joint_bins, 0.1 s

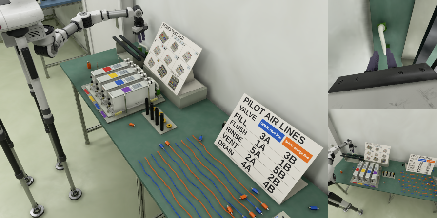R joints -38 95 93 55 89 84 60, 930 128 113, 13 3 -99, -97 -22 -13, 22. Torso joints 670. Base. Camera -17 -1616 1082, 42 64 -64, 84 -55 1

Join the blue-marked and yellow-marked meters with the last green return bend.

128 128 128 128 128 128 128 50 128 128 128 128
